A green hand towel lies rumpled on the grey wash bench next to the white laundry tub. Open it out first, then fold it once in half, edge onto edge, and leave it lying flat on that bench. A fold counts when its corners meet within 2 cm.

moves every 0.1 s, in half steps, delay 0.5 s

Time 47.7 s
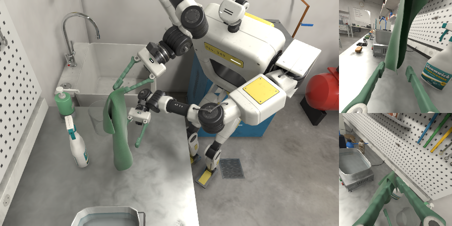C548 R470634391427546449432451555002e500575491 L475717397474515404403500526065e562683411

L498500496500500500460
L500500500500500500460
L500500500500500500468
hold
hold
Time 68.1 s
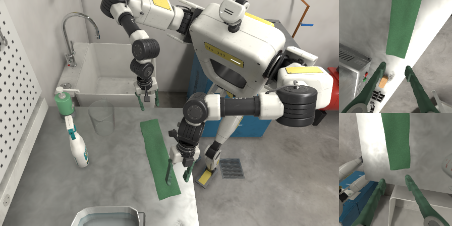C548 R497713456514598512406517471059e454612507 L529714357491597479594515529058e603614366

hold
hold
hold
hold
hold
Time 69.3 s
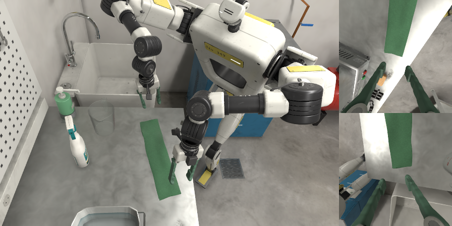C548 R498712457514598514406517471059e455611507 L530713357492598479594514530058e604612366

done
